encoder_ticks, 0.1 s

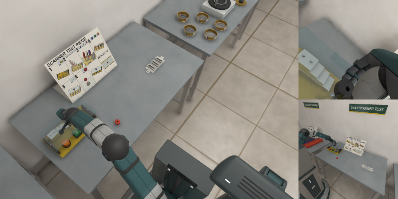R joints 97 38 87 18 -3, -4 -663 123, -3 -1 -100, -7 -100 1, 29, tips 15 24 124, 21 67 125, 4 69 125. Torso joints 572. Base. Camera 220 10 1301, -45 -29 -85, -60 80 5
3147,2477,3034,2254,2014,29,15,24,124,21,67,125,4,69,125,572,0,0,2048

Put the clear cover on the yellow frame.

3147,2478,3038,2248,2023,14,18,49,116,21,52,120,4,60,122,572,0,0,2048
